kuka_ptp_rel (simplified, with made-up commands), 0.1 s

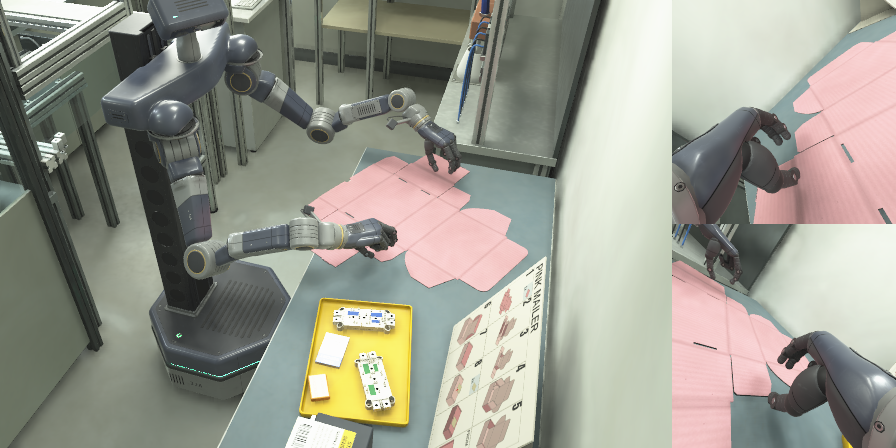R joints 46 47 -40 81 73 -60 -39, 631 -226 897, 40 33 -85, 69 51 52, 43, tips 14 17 125, 24 75 125, 6 75 125, -10 40 66, -21 39 60. L joints 15 57 -20 63 39 -61 -18, 728 159 905, 32 -17 -93, -86 37 -36, 42, tips 15 -18 124, 24 -75 125, 6 -75 126, -10 -40 66, -22 -39 60. Torso joints 466. Base. Camera 870 -1381 1954, -23 73 -64, 96 30 0

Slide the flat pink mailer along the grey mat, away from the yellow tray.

R: PTP_REL {A1 -0.20, A2 1.21, A3 -0.77, A4 0.33, A5 -2.22, A6 -1.28, A7 3.16}
R: GRIP(41.6)
L: PTP_REL {A1 -1.90, A2 2.51, A3 -0.47, A4 -4.05, A5 -4.00, A6 0.90, A7 4.47}
